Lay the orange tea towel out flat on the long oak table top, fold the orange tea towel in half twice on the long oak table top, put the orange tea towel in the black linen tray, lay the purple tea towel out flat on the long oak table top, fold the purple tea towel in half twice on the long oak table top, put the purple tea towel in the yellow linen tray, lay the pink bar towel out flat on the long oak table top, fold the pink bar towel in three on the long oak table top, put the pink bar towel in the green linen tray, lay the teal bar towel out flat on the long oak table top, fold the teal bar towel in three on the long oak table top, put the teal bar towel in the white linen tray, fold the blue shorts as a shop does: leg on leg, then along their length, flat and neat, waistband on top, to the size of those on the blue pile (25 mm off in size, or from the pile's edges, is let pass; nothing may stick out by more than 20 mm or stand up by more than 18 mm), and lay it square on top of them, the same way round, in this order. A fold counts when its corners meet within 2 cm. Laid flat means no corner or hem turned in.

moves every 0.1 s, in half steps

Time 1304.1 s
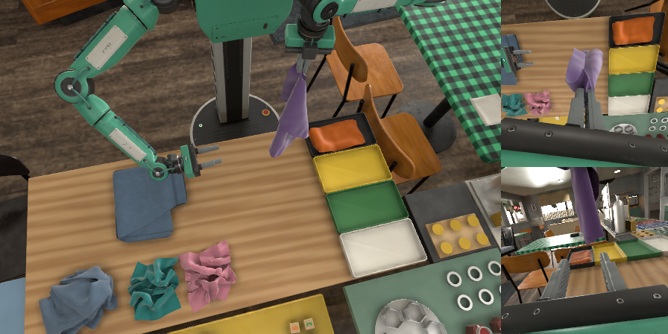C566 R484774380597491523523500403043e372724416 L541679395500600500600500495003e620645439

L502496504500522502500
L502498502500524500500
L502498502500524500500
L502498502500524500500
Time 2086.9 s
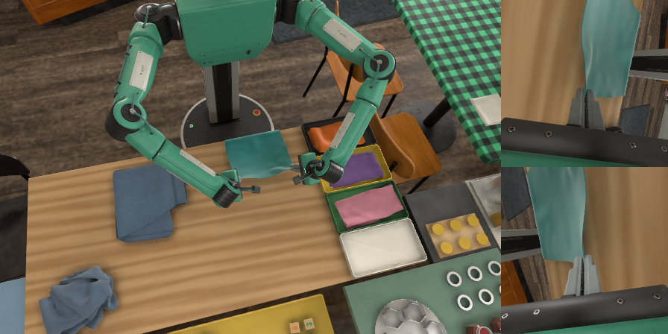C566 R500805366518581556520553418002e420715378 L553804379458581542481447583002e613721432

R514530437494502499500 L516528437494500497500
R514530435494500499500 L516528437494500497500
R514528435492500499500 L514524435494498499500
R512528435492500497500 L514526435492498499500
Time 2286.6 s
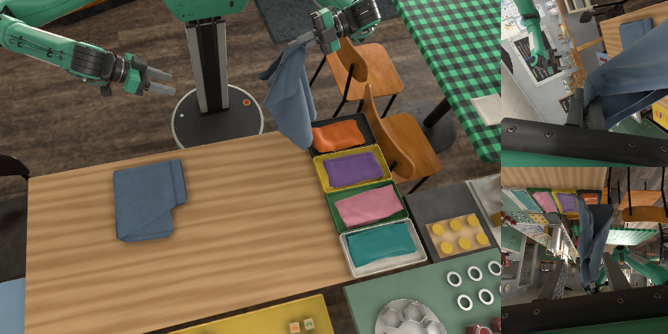C566 R453698396582555513472520594050e330685438 L536687420409533474542579456005e612734495

R489510487519502486500 L506486499471514485500
R491510489519502486500 L506486499471514485500
R491508489517502488500 L506484501469514485500
R491508489517502488500 L506484501469514485500
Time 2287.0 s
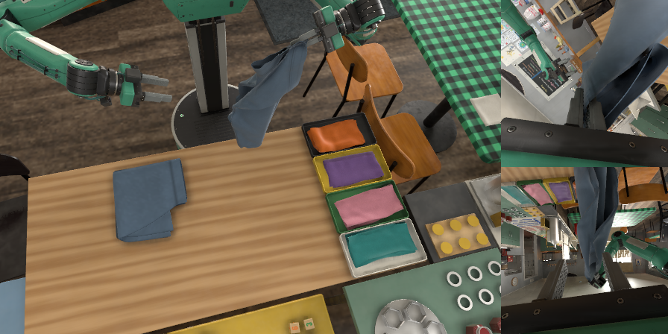C566 R451701393588544518475509596050e329688439 L537684419411538476544562435005e611732490

R491510489519502486500 L508484501471514485500
R493510489517502486500 L508486499471516485500
R497510492512502483500 L506488499471516487500
R500508496508500481500 L506494501471518487500
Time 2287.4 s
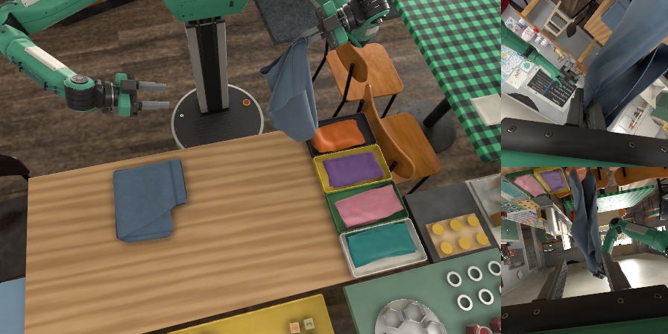C566 R450703390592532522477500597050e329691440 L539682419412543477541542419005e610730485

R500510498506500480500 L506496501471518487500
R502510498504500480500 L506496501471516487500
R502508498504500478500 L506496501471516487500
R502508498504500478500e508538499 L506496499471518487500
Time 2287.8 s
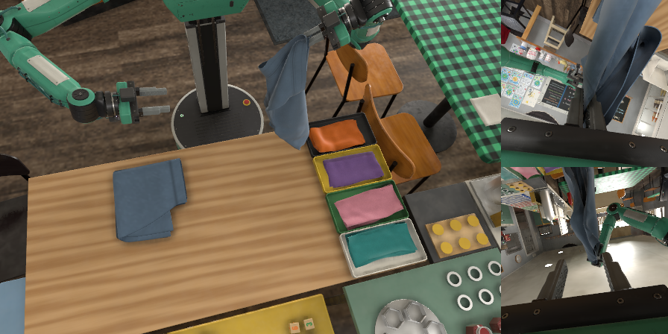C566 R450706389596517523477500597050e329696440 L540681418414546479533520408005e609729482

R502510496504500480500e510544499 L506496499471518487500
R502510496504500482500e512550501 L506496499473516487500
R500506500503500488500e510536501 L506496501483510490500
hold
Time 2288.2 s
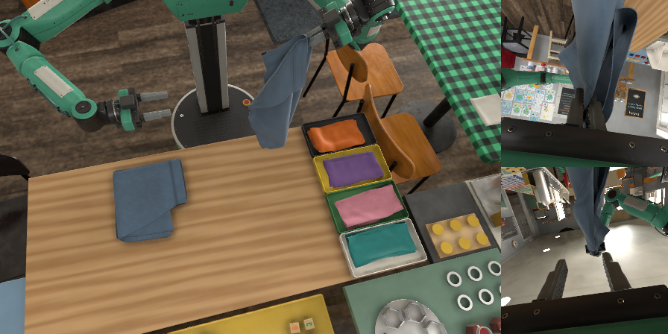C566 R450708387597504523477500597050e331705441 L541681417416550480523501403005e608728480

hold
hold
hold
hold
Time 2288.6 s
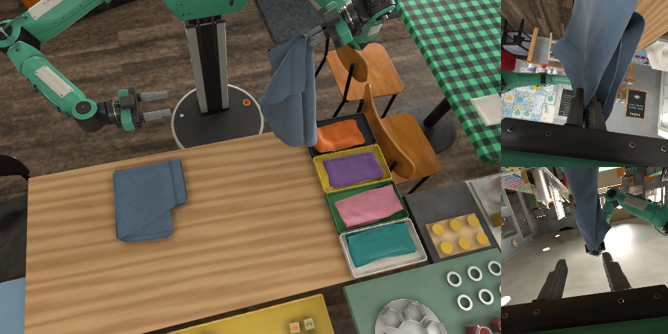C566 R450708388597504523477500597050e331705441 L541681417416551480523500403005e608727480

R502498502
R504498504
hold
hold
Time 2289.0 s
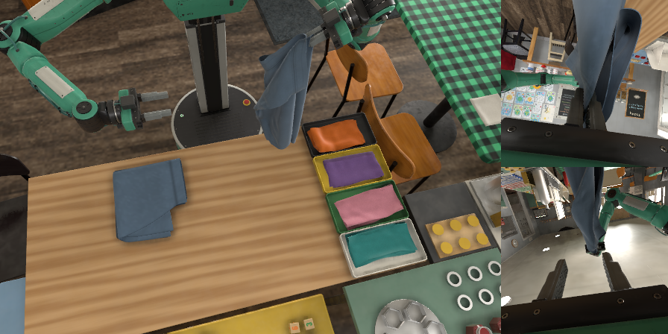C566 R450708388597504523477500597050e331705441 L541681417416551480523500403005e608727480

hold
hold
hold
hold
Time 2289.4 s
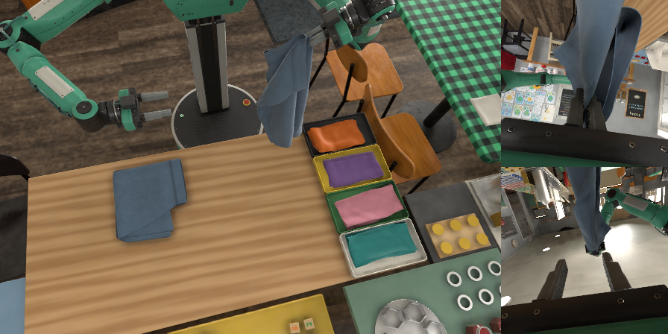C566 R450708388597504523477500597050e331705441 L541681417416551480523500403005e608727480

hold
hold
hold
hold
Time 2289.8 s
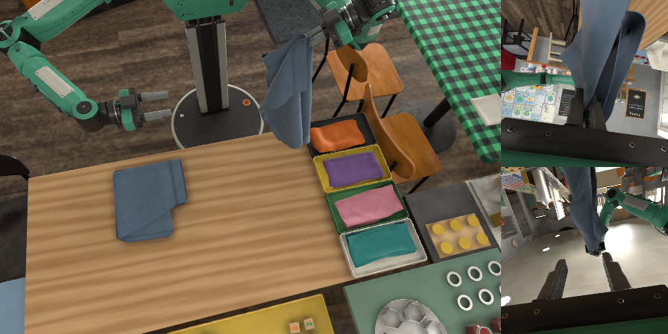C566 R450708388597504523477500597050e331705441 L541681417416551480523500403005e608727480

hold
hold
hold
hold
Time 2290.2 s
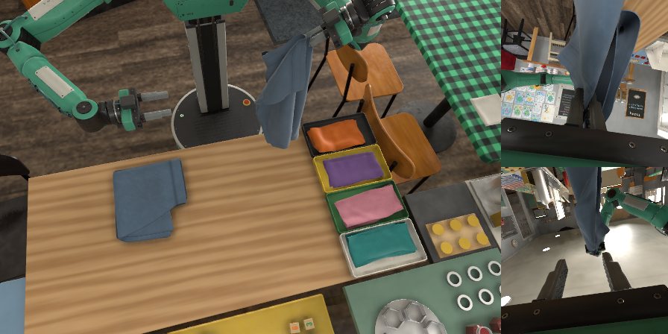C566 R450708388597504523477500597050e331705441 L541681417416551480523500403005e608727480

hold
hold
hold
hold
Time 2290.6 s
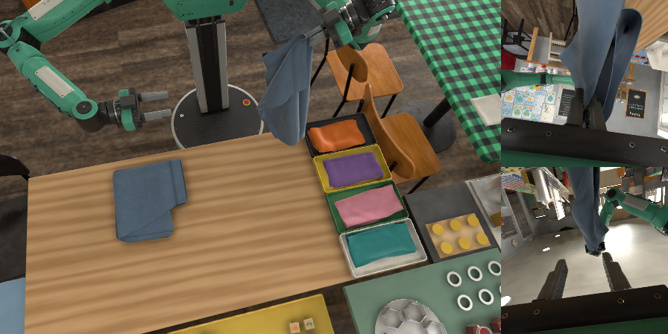C566 R450708388597504523477500597050e331705441 L541681417416551480523500403005e608727480

hold
hold
hold
hold
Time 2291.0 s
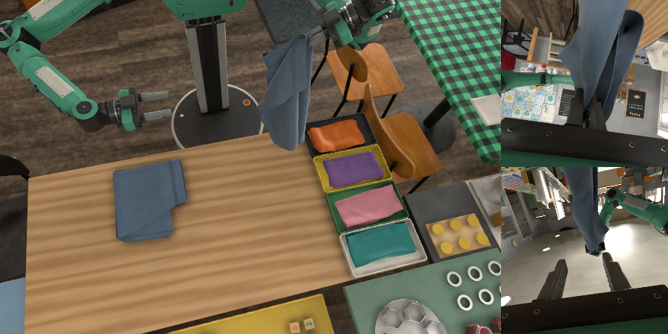C566 R450708388597504523477500597050e331705441 L541681417416551480523500403005e608727480

hold
hold
hold
hold
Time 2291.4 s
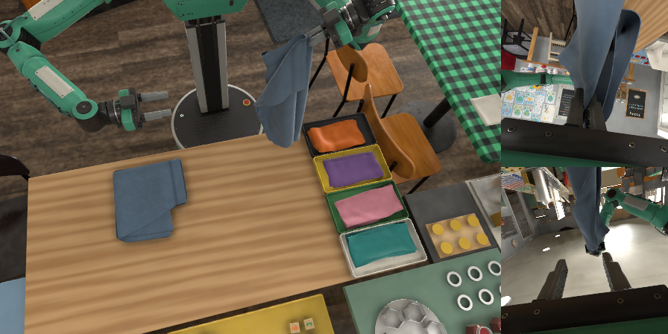C566 R450708388597504523477500597050e331705441 L541681417416551480523500403005e608727480

hold
hold
hold
hold
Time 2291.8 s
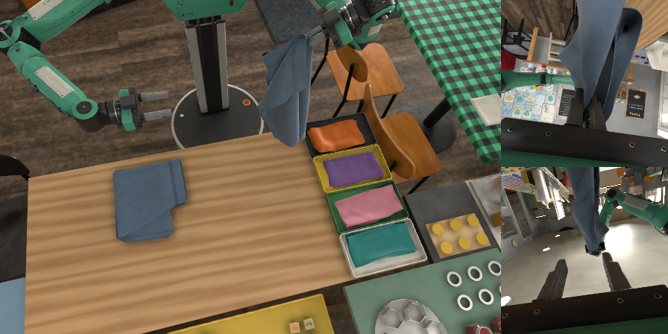C566 R450708388597504523477500597050e331705441 L541681417416551480523500403005e608727480

hold
hold
hold
hold
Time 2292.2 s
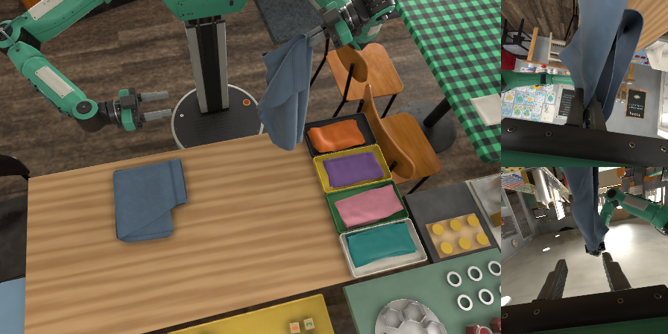C566 R450708388597504523477500597050e331705441 L541681417416551480523500403005e608727480

hold
hold
hold
hold
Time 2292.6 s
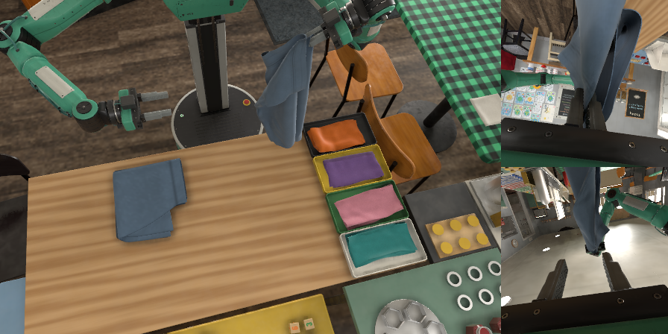C566 R450708388597504523477500597050e331705441 L541681417416551480523500403005e608727480

hold
hold
hold
hold
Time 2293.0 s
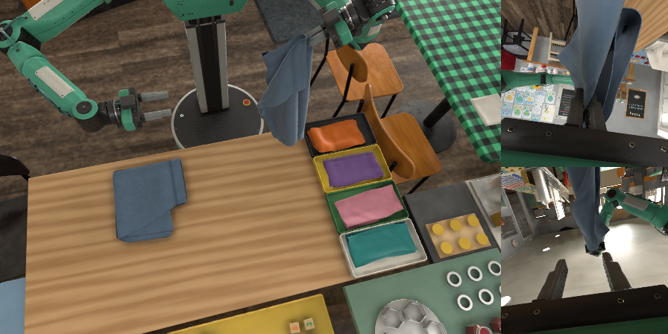C566 R450708388597504523477500597050e331705441 L541681417416551480523500403005e608727480

hold
hold
hold
hold
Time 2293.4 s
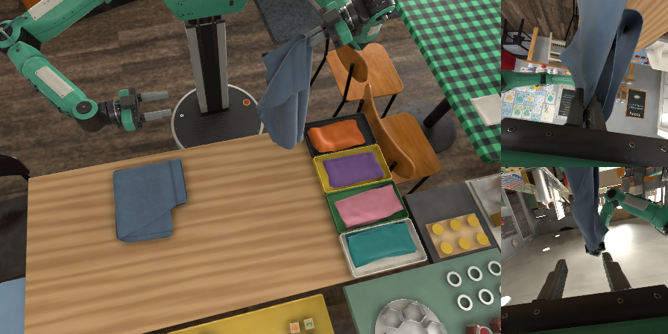C566 R450708388597504523477500597050e331705441 L541681417416551480523500403005e608727480

hold
hold
hold
hold
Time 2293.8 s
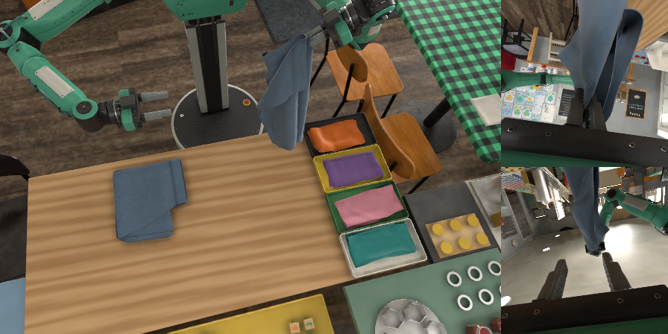C566 R450708388597504523477500597050e331705441 L541681417416551480523500403005e608727480

hold
hold
hold
hold
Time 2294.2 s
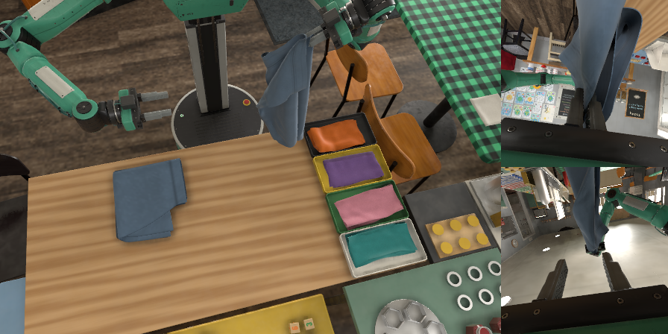C566 R450708388597504523477500597050e331705441 L541681417416551480523500403005e608727480

hold
hold
hold
hold
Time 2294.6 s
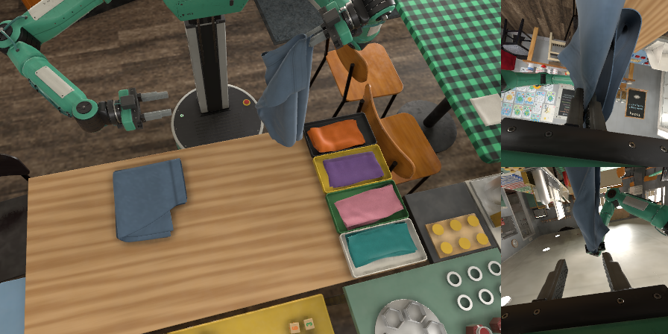C566 R450708388597504523477500597050e331705441 L541681417416551480523500403005e608727480

hold
hold
hold
hold
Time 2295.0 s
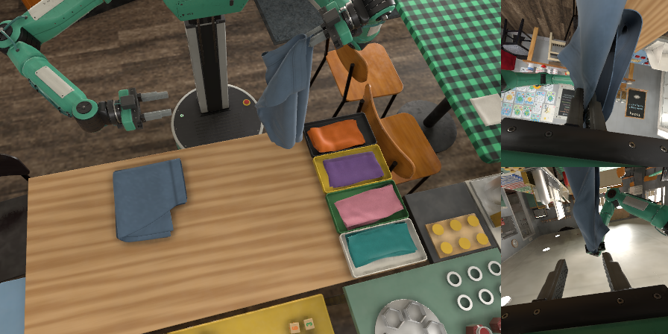C566 R450708388597504523477500597050e331705441 L541681417416551480523500403005e608727480

hold
hold
hold
hold
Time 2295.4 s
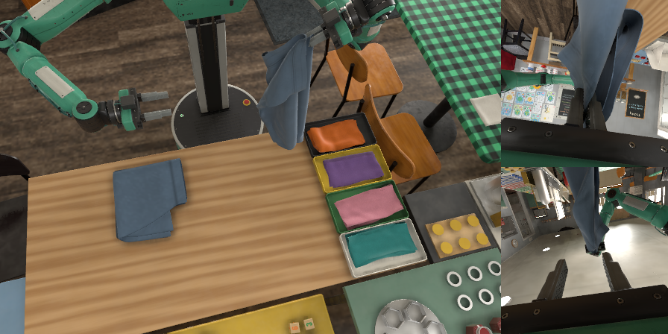C566 R450708388597504523477500597050e331705441 L541681417416551480523500403005e608727480

hold
hold
hold
hold
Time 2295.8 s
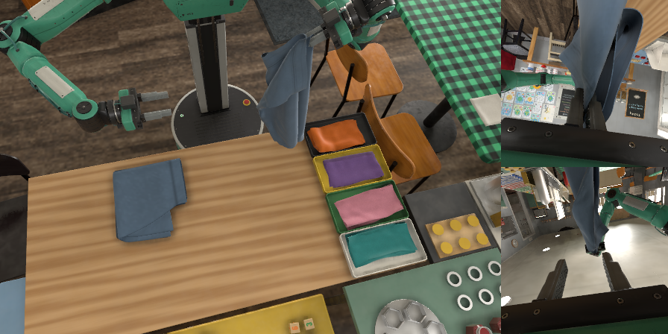C566 R450708388597504523477500597050e331705441 L541681417416551480523500403005e608727480

hold
hold
hold
hold
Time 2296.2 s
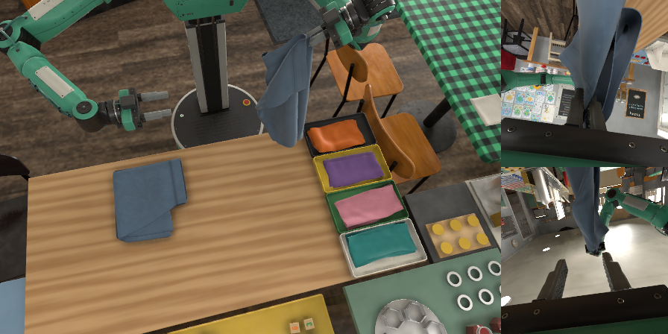C566 R450708388597504523477500597050e331705441 L541681417416551480523500403005e608727480

hold
hold
hold
hold
hold
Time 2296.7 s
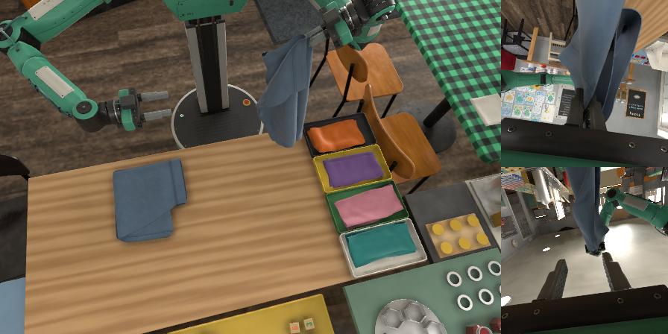C566 R450708388597504523477500597050e331705441 L541681417416551480523500403005e608727480

hold
hold
hold
hold
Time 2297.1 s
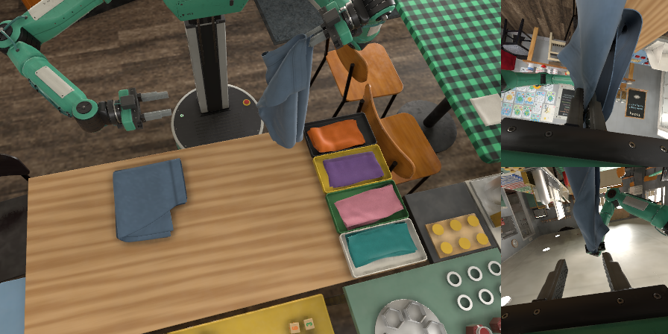C566 R450708388597504523477500597050e331705441 L541681417416551480523500403005e608727480

hold
hold
hold
hold
hold
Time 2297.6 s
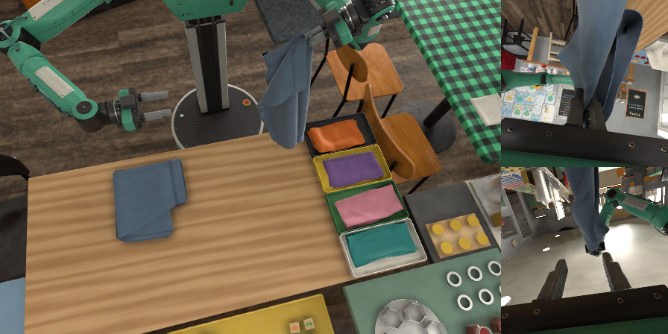C566 R450708388597504523477500597050e331705441 L541681417416551480523500403005e608727480

R515496508500504498491e506514497 L496500500498490502500
R529494513500508498500e508524497 L494502497498482502500
R535494515500508500494e510530497 L494502497500478500500
R535496513500508500500e515530495 L494502495500476500500
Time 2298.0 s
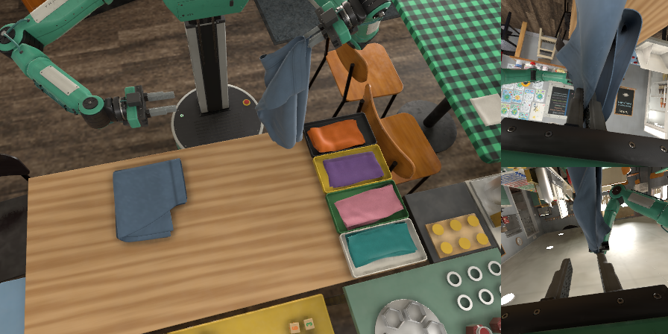C566 R455707389598503519481500598036e332709441 L540682416419550471534500406005e609729482

R537496512500508498500e515530495 L494502495498476500500
R537498514500510498500e517532496 L494504495498476500500
R535498513500510500500e517532496 L494504495498476500500
R535496515500508500500e517530494 L494502495500476502500
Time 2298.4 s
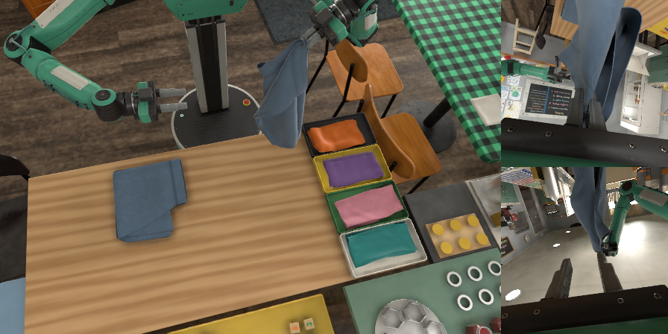C566 R463707391599502513487500599036e335715441 L539683414425550457550500413005e610729486

R535494515498508498500e519530492 L496502496500476502500
R535494515498508498500e519528492 L496502496498478500500
R535494513500508500500e517518490 L494502495498476500500
R535494513500510500500e516506485 L494502497500476500500
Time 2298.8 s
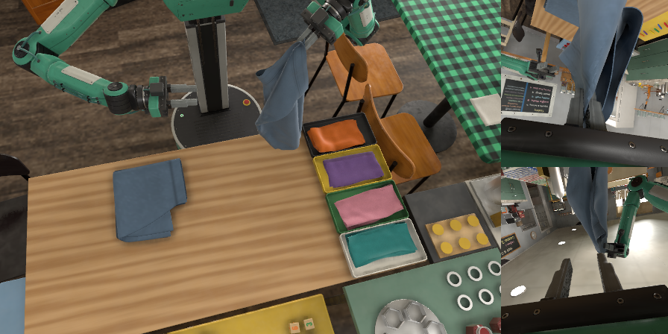C566 R471706394600502507493500600036e338720439 L538684413434550444564500423005e611729487

R535496515500510500500e514500485 L494502497500476500500
R535496515500508498500e514498483 L496502498500476500500
R533496513500508498500e514496481 L494502499498476500500
R533498513500508500500 L494504497498478500500
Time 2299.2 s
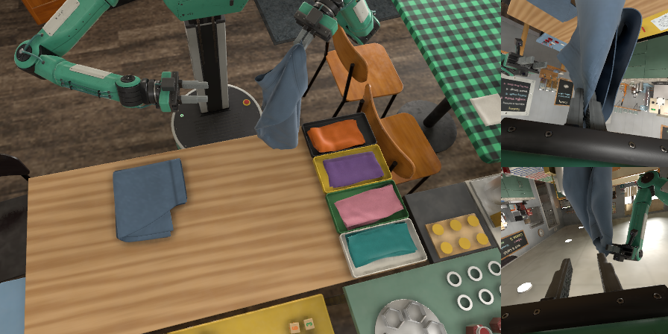C566 R479706396600501500500500600036e340719436 L537685412445550433577500436005e612729488

R533498513500508500500 L494502495500478500500
R533496513500508500500 L496502496500476500500
R535496513500510500500 L496502498500476500500
R537496512500510500500 L496502500498476500500
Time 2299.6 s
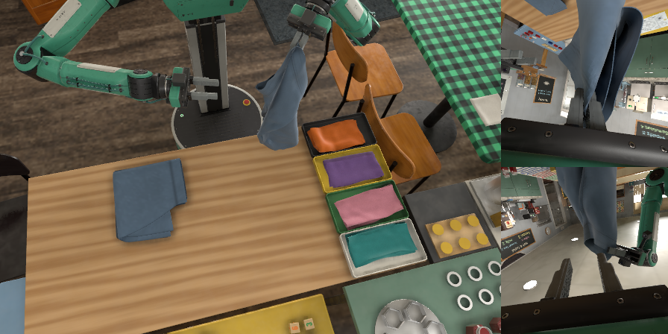C566 R486705399600501494506500600036e343715431 L536686410457550425587500450005e611728485

R537496514500508498500 L496502500500476500500
R531496513500508498500 L496500500500478500500
R517498510 L498498500498486500500
hold
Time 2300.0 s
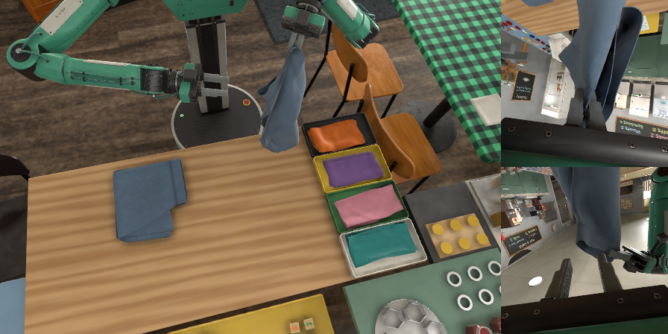C566 R493705400599499489511499599036e346705424 L535687409468550419593500463005e609727482

hold
hold
hold
hold
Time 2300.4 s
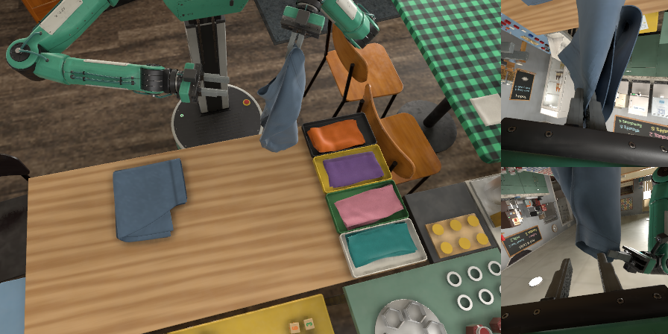C566 R492705401599499489511499599036e346705424 L535687409468550419593500463005e609727482

hold
hold
hold
hold
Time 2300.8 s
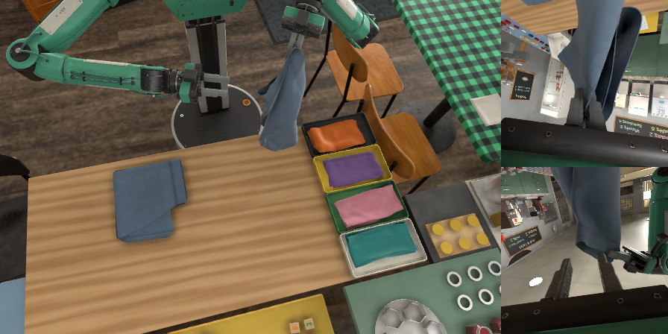C566 R492705400599500489511499599036e346705424 L535687409468550419593500463005e609727482

hold
hold
hold
hold
hold
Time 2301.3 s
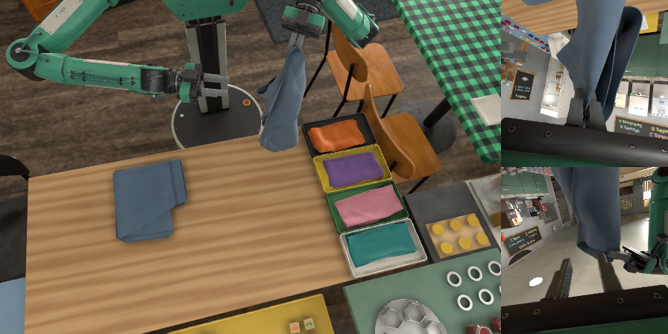C566 R492705400599500489511499599036e346705424 L535687409468550419593500463005e609727482

hold
hold
hold
hold
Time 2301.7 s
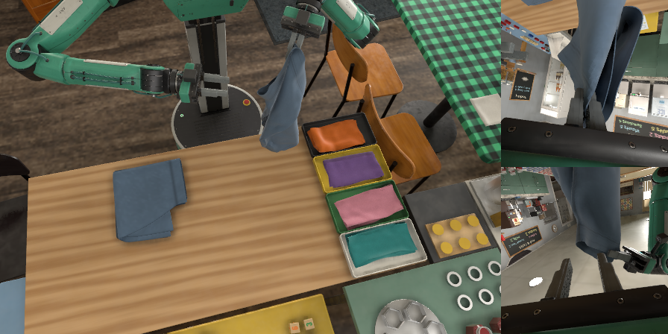C566 R492705400599500489511499599036e346705424 L535687409468550419593500463005e609727482

hold
hold
hold
hold
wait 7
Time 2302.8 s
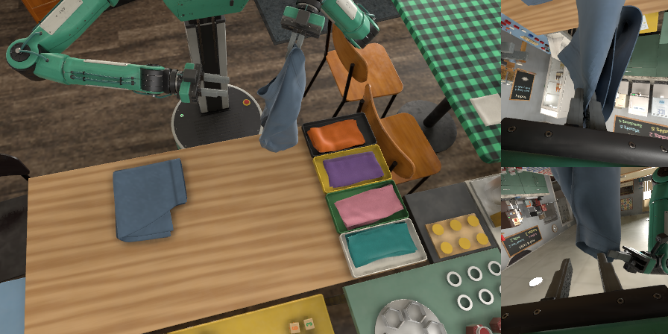C566 R492705400599500489511499599036e346705424 L535687409468550419593500463005e609727482

hold
hold
hold
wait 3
R514498499498500502508
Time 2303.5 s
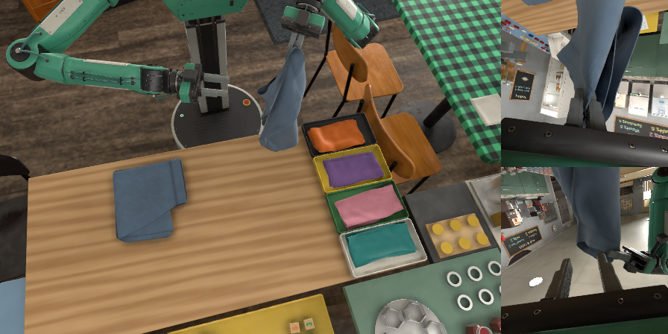C566 R492705400599500489511499599036e346705424 L535687409468550419593500463005e609727482

R526498497
R533498495500500500500
R532502497
R530500497
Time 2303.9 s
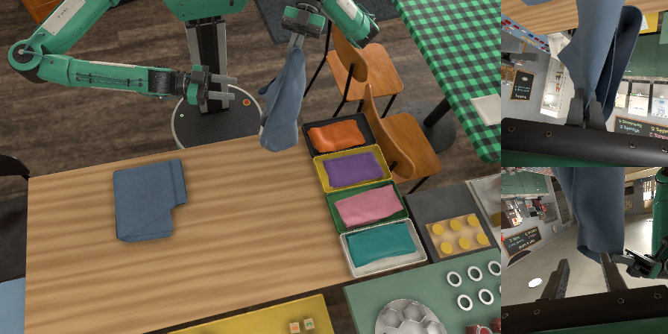C566 R499706399599500489511500599044e352700418 L535687409468550419593500463005e609727482

R529498495e530496477
R529500495
R531502495
R532500497
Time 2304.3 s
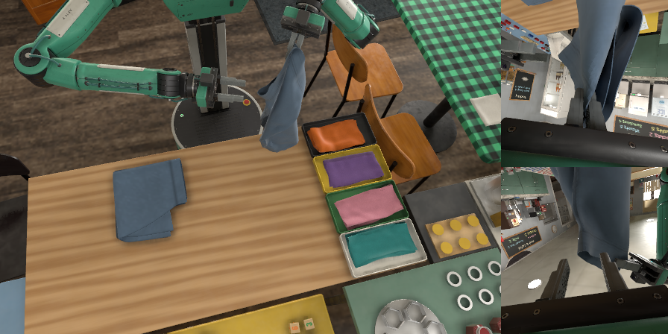C566 R505706397599500489511500599044e358699413 L535687409468550419593500463005e609727481

R532498499
R530498501
R530494501
R530496499
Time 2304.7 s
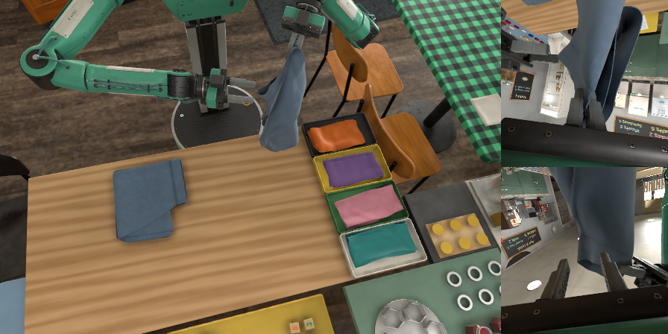C566 R512706396599500489511500599044e365695409 L535687409468550419593500463005e609727481

R530498497
R530500499
R526498499
R516498502
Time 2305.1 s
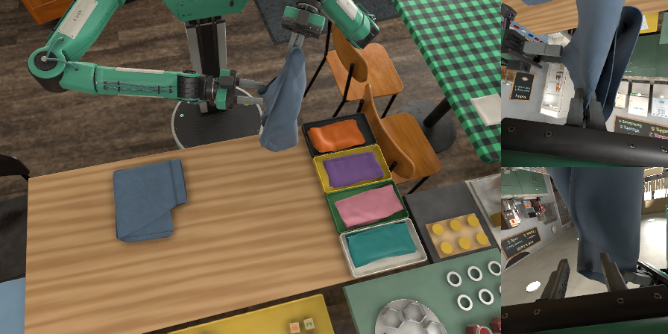C566 R519706395599500489511500599044e372693405 L535687409468550419593500463005e609727481

hold
hold
hold
hold
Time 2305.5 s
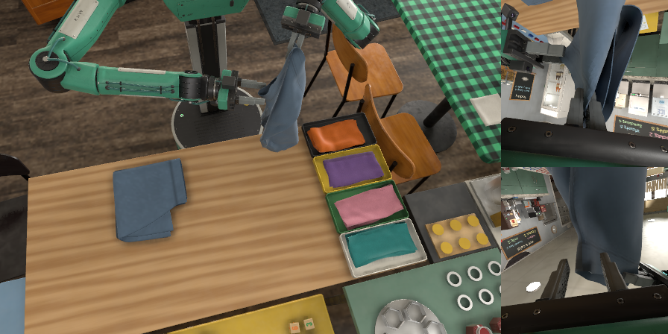C566 R520706395599500489511500599044e373693405 L535687409468550419593500463005e610727482

hold
hold
hold
R498496504
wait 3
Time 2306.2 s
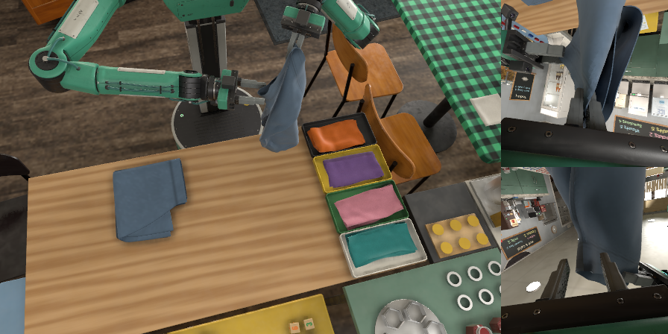C566 R519706395599500489511500599044e373693405 L535687409468550419593500463005e610727482

hold
hold
hold
hold
R498498502500500500497
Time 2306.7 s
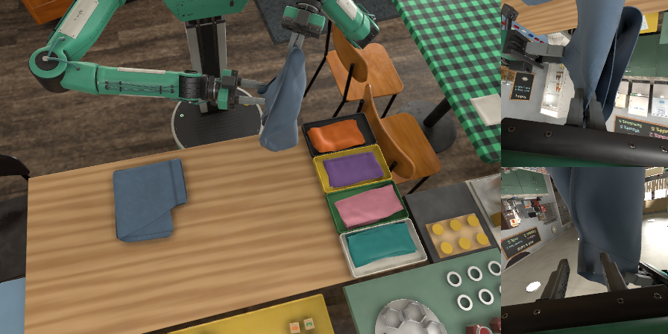C566 R519706395599500489511500599044e373693405 L535687409468550419593500463005e610727482

R498498502500500500508
R500498504500500500497
R500498504
hold
R498498502500500500508
